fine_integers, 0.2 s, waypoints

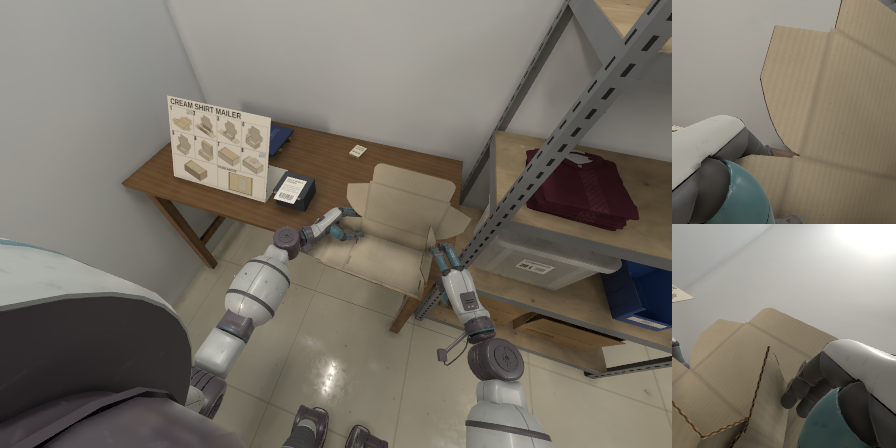R 517 -130 93, 77 33 -55, 44 37 82, 80, tips 21 9 153, 29 108 154, 6 109 154. L 617 120 18, 25 -84 -47, -90 -2 -44, 16, tips 27 -46 151, 30 -83 154, 6 -81 154. Base. Camera 99 26 757, 56 20 -80, 33 -94 0
51741,-12995,9319,11280,20615,9885,7959,2139,895,15305,2892,10838,15435,563,10950,15420,61727,12043,1821,14963,-18956,13438,1606,2750,-4558,15077,3006,-8277,15421,627,-8130,15422,0,0,0

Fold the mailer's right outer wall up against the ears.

49766,-13220,8669,11564,20972,9920,8296,2139,695,15305,2992,10838,15435,563,10850,15420,61684,11783,1189,14967,-18961,13411,2544,2150,-3558,15277,3019,-8189,15400,627,-8112,15426,14,-22,-2
